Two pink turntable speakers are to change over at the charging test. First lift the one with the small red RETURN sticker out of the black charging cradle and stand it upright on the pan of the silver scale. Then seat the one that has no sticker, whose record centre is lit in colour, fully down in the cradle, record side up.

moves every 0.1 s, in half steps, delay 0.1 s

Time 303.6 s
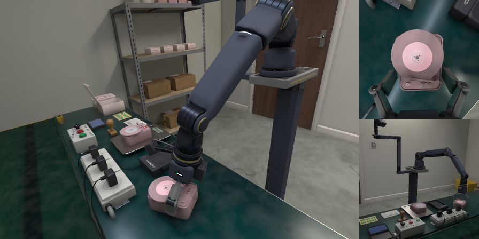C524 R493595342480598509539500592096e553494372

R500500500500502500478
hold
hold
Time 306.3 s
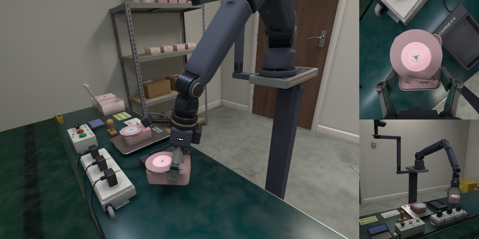C524 R491582362478598501501500600085e548471386

R488488588501434498500
R486488589501436498500
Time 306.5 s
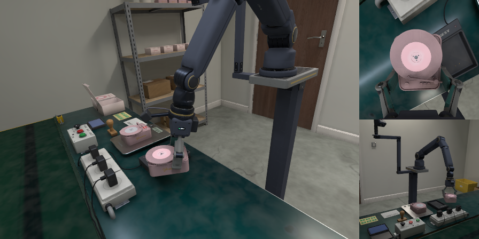C524 R491581370478598497482499598085e545468391

R486490594502438501500
R486498589502452501500
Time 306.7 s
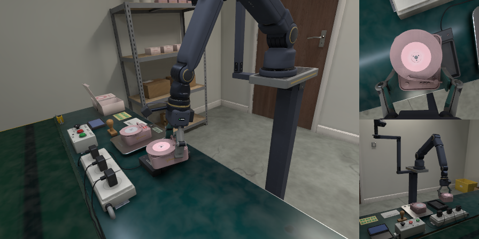C524 R489580380480598492458499591085e539464402

R486508579501468498500
R490520557500482500500
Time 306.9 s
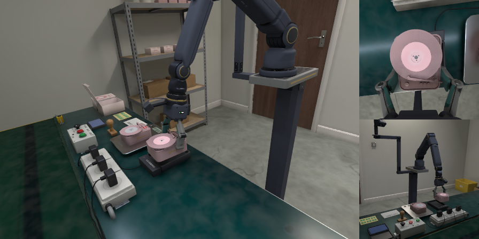C524 R487581391482598488442499581085e532462417

R497528535
R501526516
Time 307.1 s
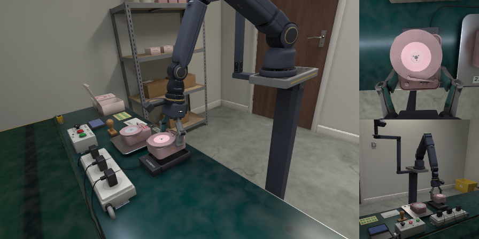C524 R486584395482598487439499580085e529464421

R501518506
R500508500
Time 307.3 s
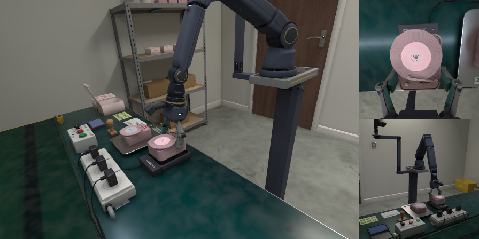C524 R487586396482598488440499580085e528465421

hold
hold
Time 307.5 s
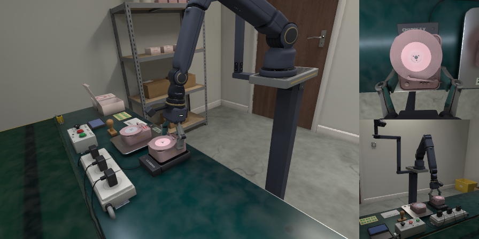C524 R487586396482598488440499580085e528465420

hold
R502504501
R503508502
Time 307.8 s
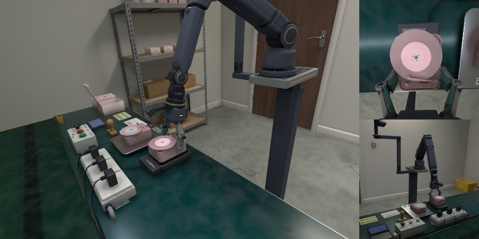C524 R487586396482598488440499580085e528465420

R502510504
R500512503
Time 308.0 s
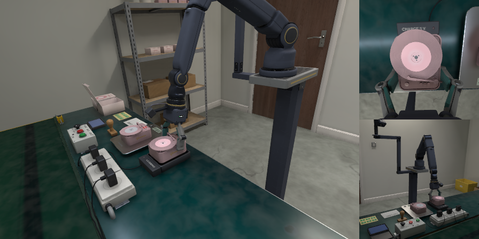C524 R487587396482598488440499580085e528466420

R499516502
R500516500
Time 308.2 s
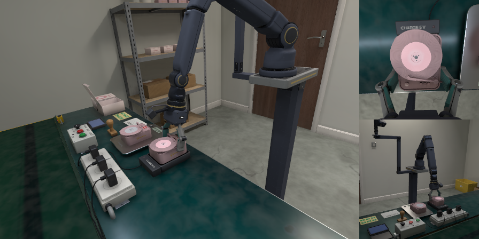C524 R487589397482598488440499580085e527467420

R500512500
R500508500
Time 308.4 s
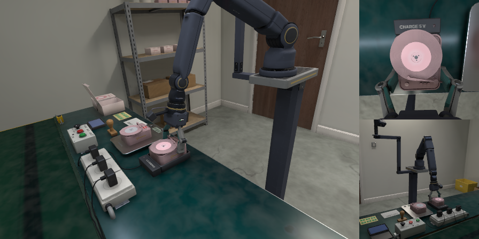C524 R487591397482598488440499580085e526469419

hold
R500502500500500500500
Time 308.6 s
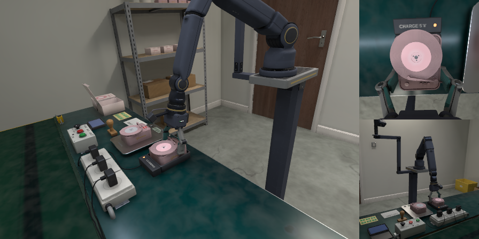C524 R487592397482598487440499580085e526469420

hold
hold
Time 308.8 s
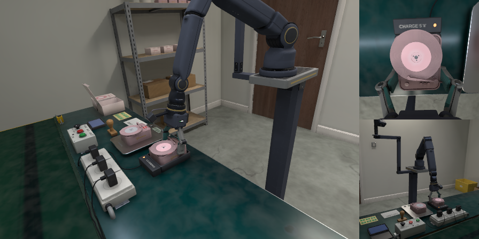C524 R487592397482598487440499580085e526469420

R500504500500500500514
hold
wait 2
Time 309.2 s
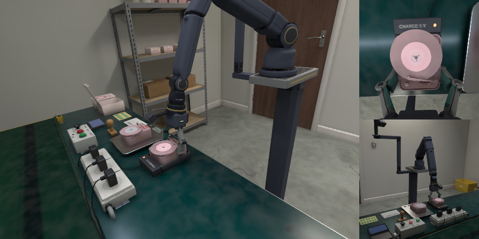C524 R487592397482598487440499580087e526469420

hold
hold
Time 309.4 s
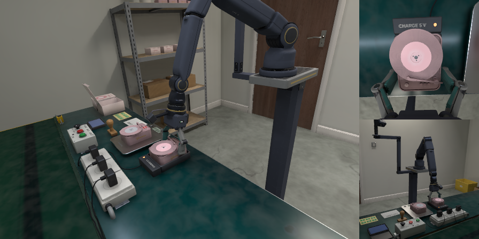C524 R487592397482598487440499580096e526470420

R502492501
R502482504
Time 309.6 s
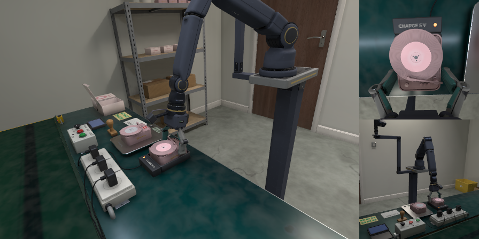C524 R487592397482598487440499580096e526470420

R505466506
R511450508
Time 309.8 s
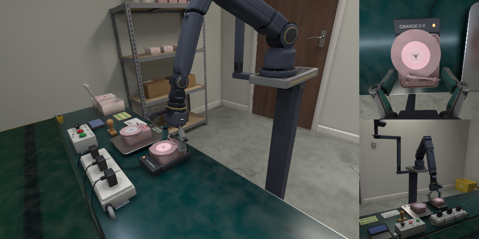C524 R487589397482598487440499580096e526468420

R514436511
R517426515
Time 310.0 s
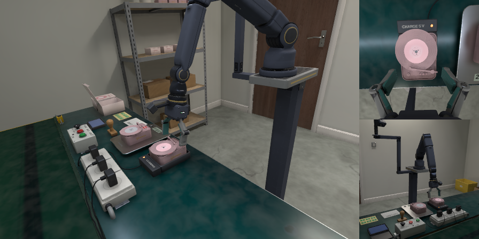C524 R489581399482597487440499580096e531460423

R520428517
R520436517
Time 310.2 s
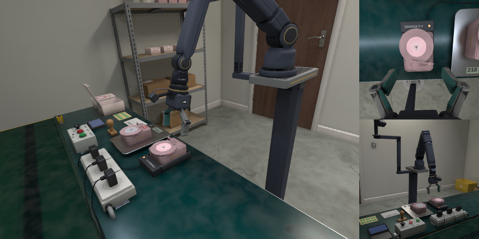C524 R490574400482597487440499580096e534456425

R518450513
R514466511
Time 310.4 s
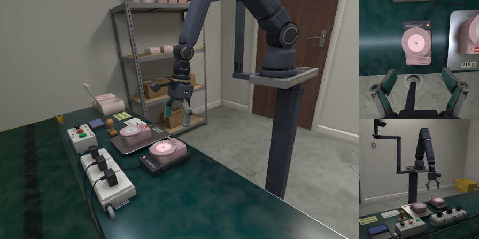C524 R493566402482597487440499580096e540449429

R508480506
R503492502
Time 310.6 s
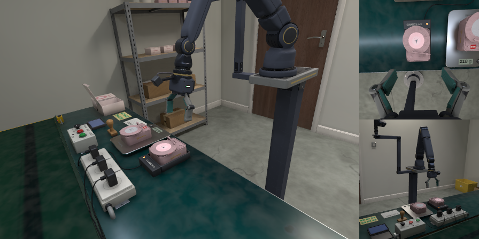C524 R494564403482598487440499580096e542448429

hold
hold
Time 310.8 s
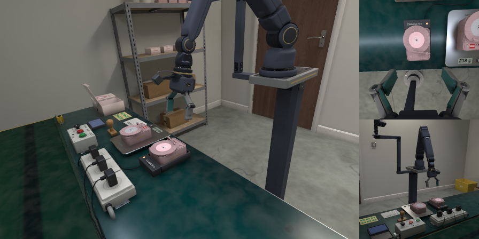C524 R494564403482598487440499580096e543447430

hold
hold
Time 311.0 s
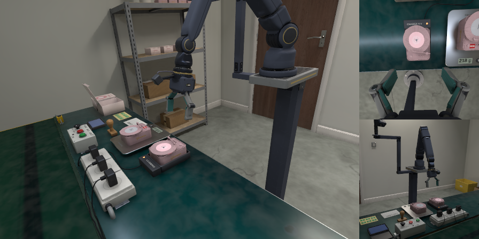C524 R494564403482598487440499580096e542447430

hold
hold
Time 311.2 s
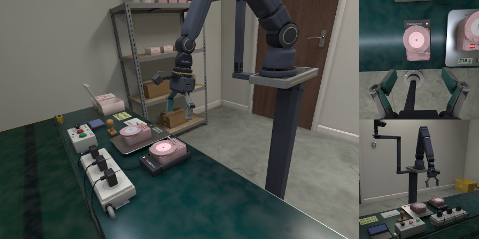C524 R494564403482598487440499580096e542447430

hold
hold
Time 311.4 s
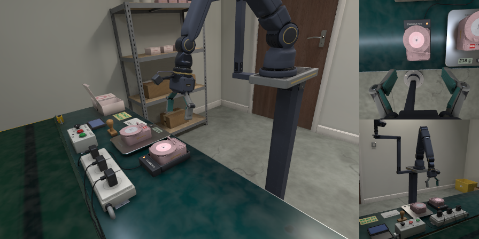C524 R494564403482598487440499580096e542447430

done
